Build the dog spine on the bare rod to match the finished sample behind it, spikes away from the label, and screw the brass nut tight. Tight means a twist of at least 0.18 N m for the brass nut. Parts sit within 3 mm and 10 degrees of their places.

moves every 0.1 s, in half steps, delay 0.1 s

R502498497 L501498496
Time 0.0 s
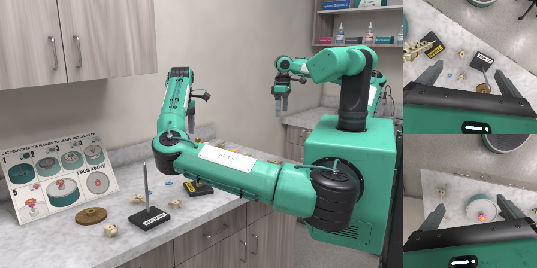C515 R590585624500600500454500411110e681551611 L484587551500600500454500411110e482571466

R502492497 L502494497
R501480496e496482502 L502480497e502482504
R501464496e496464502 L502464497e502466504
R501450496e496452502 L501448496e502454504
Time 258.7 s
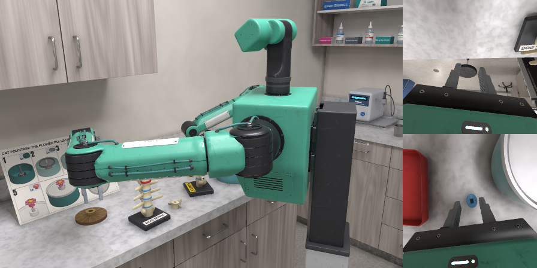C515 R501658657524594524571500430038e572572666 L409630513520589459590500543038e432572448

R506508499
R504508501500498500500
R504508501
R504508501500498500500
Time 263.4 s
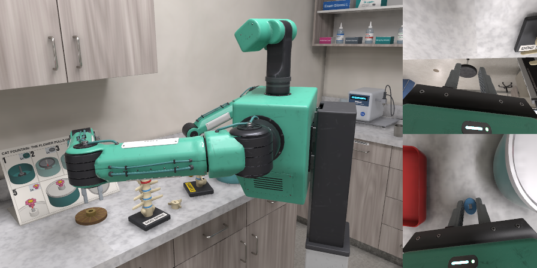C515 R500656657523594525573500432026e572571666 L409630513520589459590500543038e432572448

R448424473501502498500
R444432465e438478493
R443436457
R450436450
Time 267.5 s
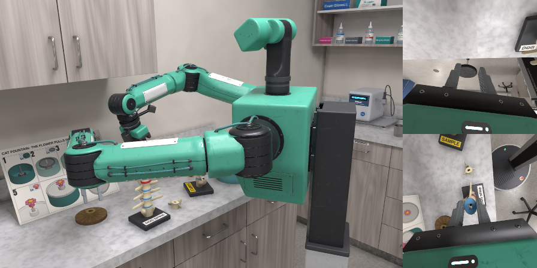C515 R450602544524594525570501429026e491539605 L409630512520589459590500543038e432572448

R503502500
R503508500
R502510501
R502508501
R504504501
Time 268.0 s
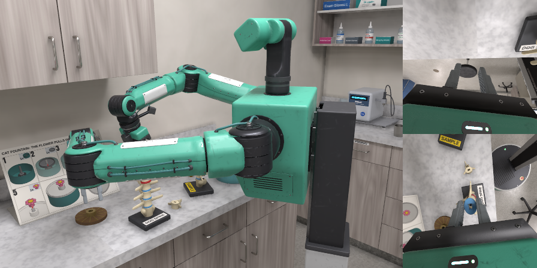C515 R450604544524594525570501429026e491540605 L409630512520589459590500543038e432572448

R504502501
hold
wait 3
R504500501
hold
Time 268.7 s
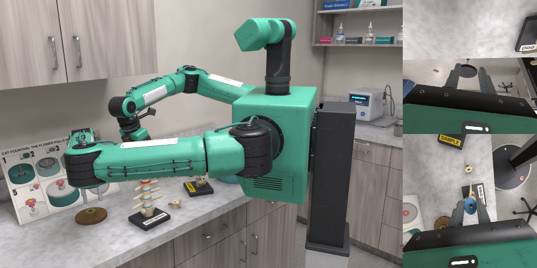C515 R450605544524594525570501429026e491541605 L409630512520589459590500543038e432572448

R504502501
hold
R503502502
R502504501
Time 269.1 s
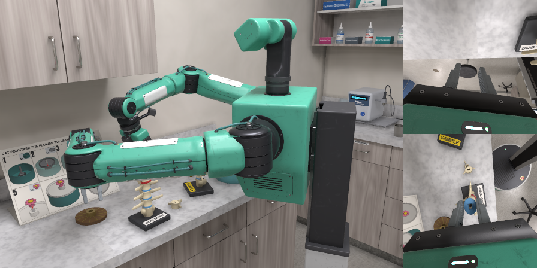C515 R450605544524594525570501429026e491541606 L409630512520589459590500543038e432572448

R503508500
R503508500
R504508501
R503506502
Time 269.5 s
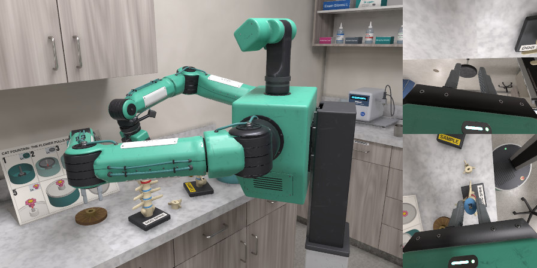C515 R450607544524594525570501429026e490542606 L409630512520589459590500543038e432572448

R503506502
hold
R503502500
R503502500
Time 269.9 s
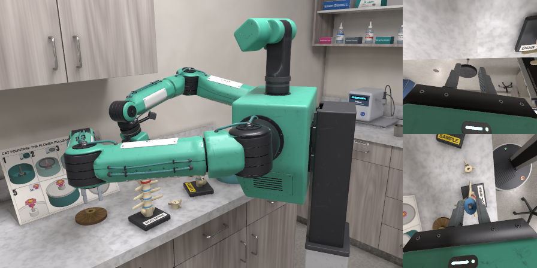C515 R450609544524594525570500429026e490543606 L409630512520589459590500543038e432572448

hold
R503500502
R503500502
hold
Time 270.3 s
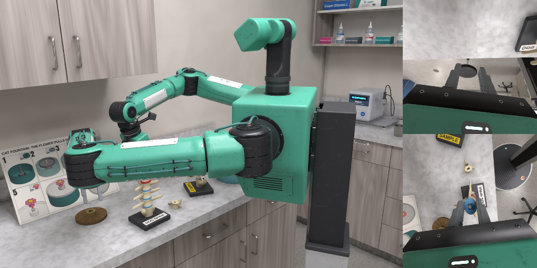C515 R450609544524594525570501429026e490543606 L409630512520589459590500543038e432572448

R503502500
R503504500
R504504501
R504506501
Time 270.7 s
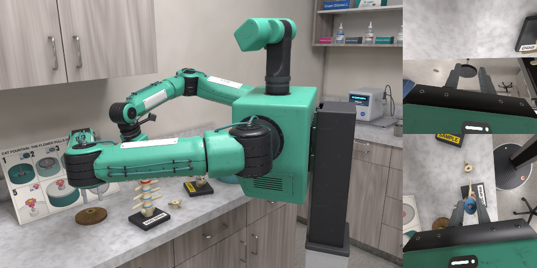C515 R450610544524594525570501429026e490544606 L409630512520589459590500543038e432572448

R503508502
R502510501
R503510500
R503510500
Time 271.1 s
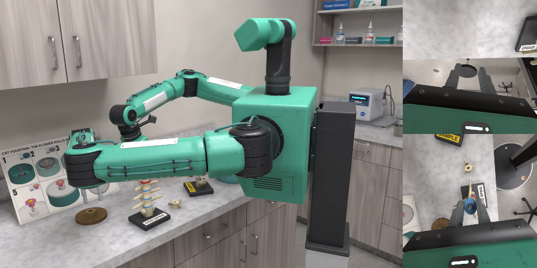C515 R450612544524594525570501429026e489545606 L409630512520589459590500543038e432572448

R504510501
R504510501
R503510502
R502508501
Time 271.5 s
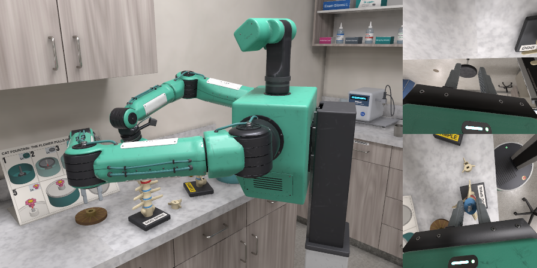C515 R450615544524594525570501429026e489547606 L409630512520589459590500543038e432572448

R502508501
R503506500
R504504501
R504502501
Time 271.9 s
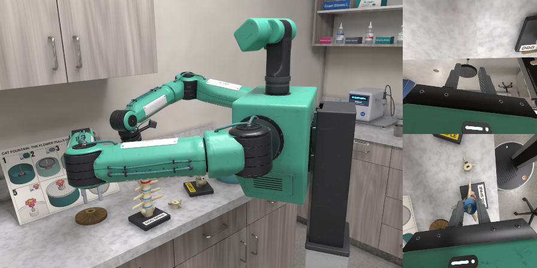C515 R450617544524594525570501429026e489547606 L409630512520589459590500543038e432572448

hold
R503500500
R503502500
hold
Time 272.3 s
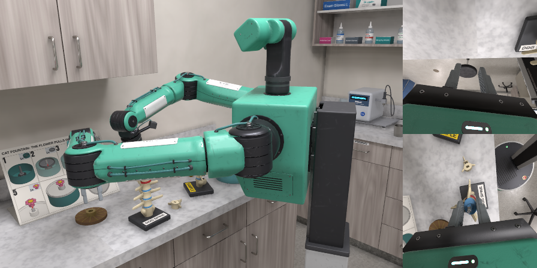C515 R450617544524594525570501429026e489548606 L409630512520589459590500543038e432572448

R503500502
R503500502
R503502502
hold
R503498502
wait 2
R503498500
hold
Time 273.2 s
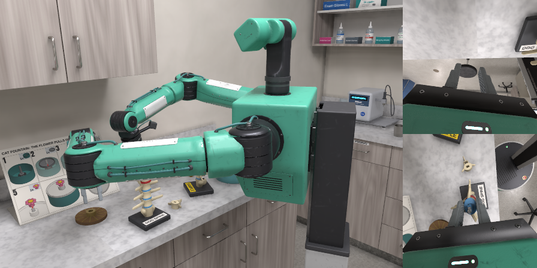C515 R450617544524594525570500429026e489548606 L409630512520589459590500543038e432572448

R503498500500500500514
R504498501500500500510
hold
hold
hold
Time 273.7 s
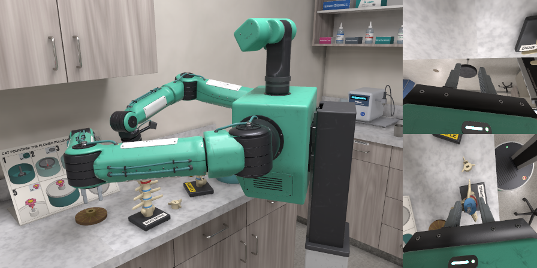C515 R450617544525594525570500429036e489548606 L409630512520589459590500543038e432572448

hold
R513488510 L503498500500500500492
R526478522
R537472543498500503500
R543474563494500505500
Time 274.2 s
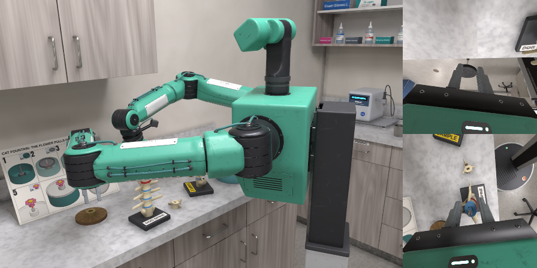C515 R452615546525594525570501429036e490547608 L409630512520589459590500543030e432572448

R530484580492500507500e550490580
R512498587492500507500 L506496502
R498504586494500505500 L516490499503494502500e499488494
R492504587494500505504e525512534 L529484495505484504500e500472480
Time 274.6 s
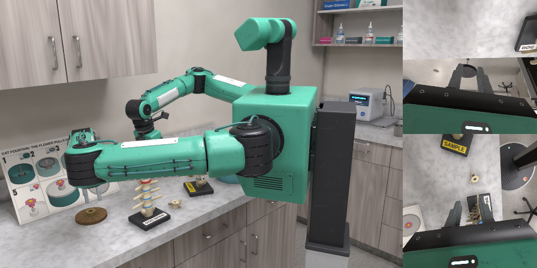C515 R457612563519596519570500429036e503545628 L410630512520589459590500543030e432570447

R495500586494500508500e523502525 L546474489508476506500e501456466
R500500586493500510500e556512562 L560470490511470506500e503460452
R511502588493500510500 L569468492512466507500
R515510589491500508500 L571472496511464508500
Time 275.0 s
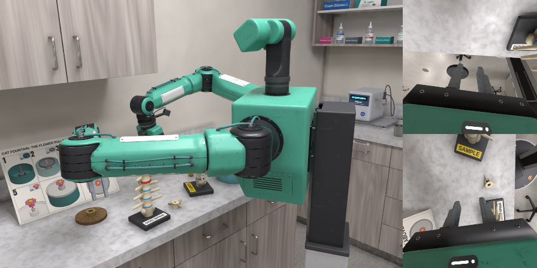C515 R456613581515598515570500429040e515547641 L419625511522592469581500559030e433563437

R515518586492500507500 L571478499511464508500
R514522584494500508500e561520546 L572482502510466510500e507494460
R515526579494500508500 L573488503510466510500
R520528580494500508500 L576490505508466509500
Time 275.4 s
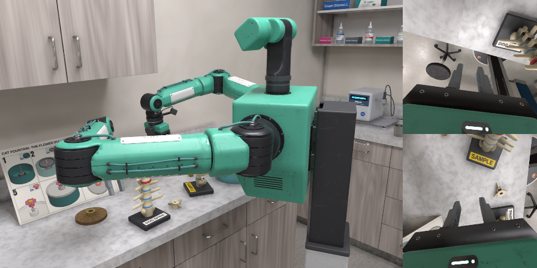C515 R459617599509599510570500429040e529551652 L434621511521596482564500577030e435562428

R522532580494500505500 L574492511507464510500
R526536578492500507500e563524533 L572492517507464510500
R530538573494500508500 L571492519506466512500
R535540569494500508500 L571492519506466512500
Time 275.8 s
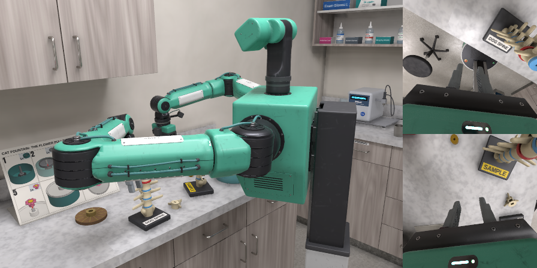C515 R464625616504600504570500429040e544556660 L449620513517598492542500591030e435561425

R539540565495500506500 L569494522505466514500
R541540561495500506500 L563496525505466514500
R545544559e562518517 L559498535503466512500
R548548559 L553498543502466514500
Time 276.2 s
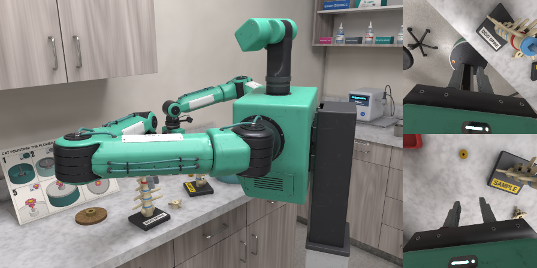C515 R472634630500600500570500429040e559562664 L463619519508600499518500598030e434559432

R547554553 L548500549502466514500
R544558548 L546504552500466513500
R542558537 L540504553500466513500
R539556527 L533504550499470512500
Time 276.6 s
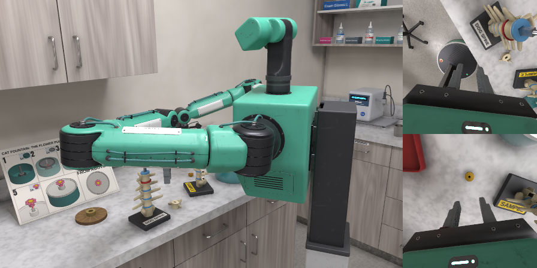C515 R481645641500600500570500429040e569566666 L473619530498600500493500600030e432556449

R532544514 L527504538498476509500
R522530504 L519502524500484507500
R511514498 L508500509
L502500501502498501500
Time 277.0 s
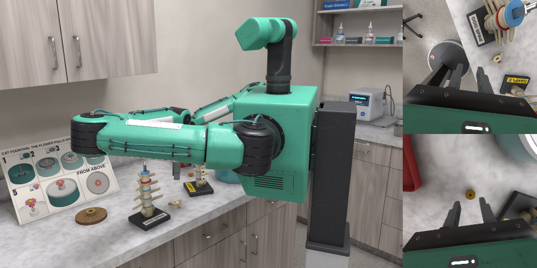C515 R487655645500600500570500429040e572569666 L478620538491600498478500598030e433555460

hold
hold
hold
L502498497
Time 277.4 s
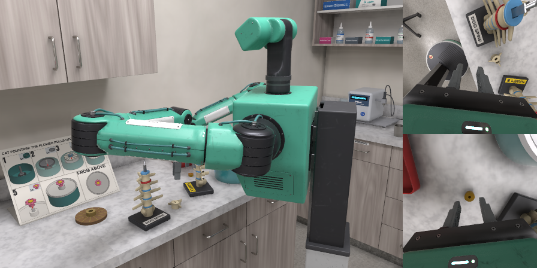C515 R487655644500600500570500429040e572569666 L477621538491600498478500597030e433556461

hold
hold
hold
R500498497 L503500500500498500500
L505506506500494497500e503498512
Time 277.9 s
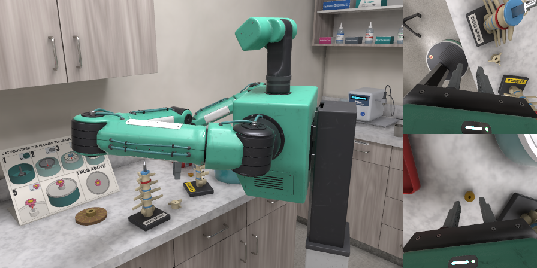C515 R487655644500600500570500429040e572569666 L477620538491600498477500597030e433556461

Re493494500 L512520521496488495500e504492531
L515534539495478494500e509488554
L519546554496468492500e516482575
L520558563493460492500e520480586
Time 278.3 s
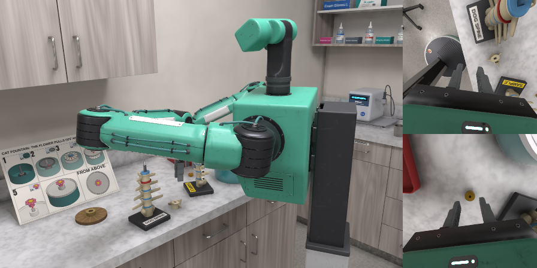C515 R487655644500600500570500429040e572568666 L480628546497600494463504593030e435553471

L515566569494454495500e530476596
L508570572496450499500e538476602
L500570573499448504500e544478598
L491562571501450508500e547478593
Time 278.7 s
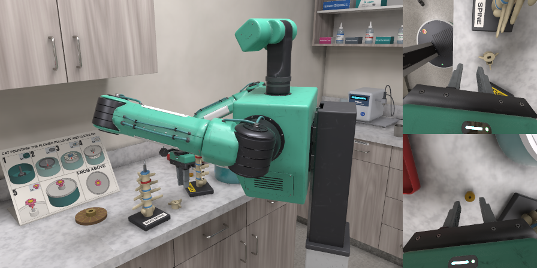C515 R487655645500600500570500429040e572567666 L482642561501599490433508574030e442548492

L485556564503454510500e548484582
L482542554504462511500e543486565
L483530540506472509500e534492548
L488516526505482506500
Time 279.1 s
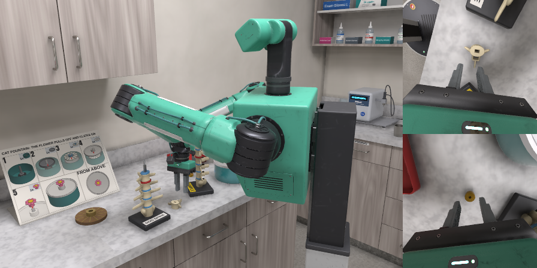C515 R487655645500600500570500429040e572568666 L478652573497600491415502552030e451544506

Le511498516
L500500500502498501500
hold
hold
